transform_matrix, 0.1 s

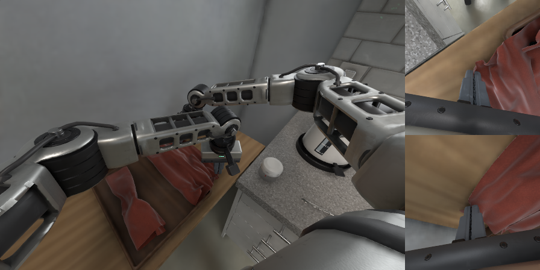R 531 -103 16, 15 35 -92, -93 36 -1, 1. L 349 -181 13, 0 0 -100, 37 93 0, 2. Base. Head -22 45. Camera 114 -30 450, 66 -27 -71, -37 -93 0
right matrix: -0.331 -0.931 0.152 0.531 -0.862 0.364 0.353 -0.103 -0.384 -0.014 -0.923 0.016; gripper: 0.001
left matrix: -0.929 0.369 0.004 0.349 0.369 0.929 -0.004 -0.181 -0.006 -0.003 -1.000 0.013; gripper: 0.002
base: 0.000 0.000 0.000
head: -0.384 0.785

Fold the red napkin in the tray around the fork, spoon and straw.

right matrix: -0.342 -0.928 0.144 0.529 -0.861 0.372 0.347 -0.102 -0.376 -0.005 -0.927 0.016; gripper: 0.000
left matrix: -0.933 0.361 -0.004 0.350 0.361 0.933 -0.001 -0.179 0.003 -0.003 -1.000 0.013; gripper: 0.000
head: -0.383 0.785
